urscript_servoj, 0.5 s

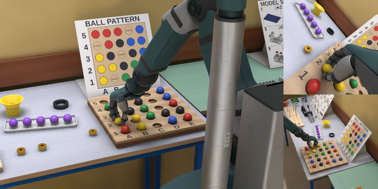R joints -10 21 122 -2 0, 568 108 803, 3 1 -100, 98 18 3, 24, tips 15 28 124, 24 68 125, 6 67 125. Torso joints 485. Base. Camera -686 645 1570, 80 -40 -44, -44 -90 1
servoj([-0.1796, 0.3742, 2.1292, -0.0349, 0.0031])
rq_move(191)
set_thumb([0.015, 0.028, 0.124])
set_index([0.024, 0.068, 0.125])
set_middle([0.006, 0.067, 0.125])
set_torso([0.485])
set_base([0.000, 0.000, 0.0000])

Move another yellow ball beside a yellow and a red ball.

servoj([-0.1802, 0.3422, 2.1321, -0.0059, 0.0037])
rq_move(144)
set_thumb([0.015, 0.018, 0.125])
set_index([0.024, 0.075, 0.125])
set_middle([0.006, 0.075, 0.125])
set_base([0.000, 0.000, 0.0003])
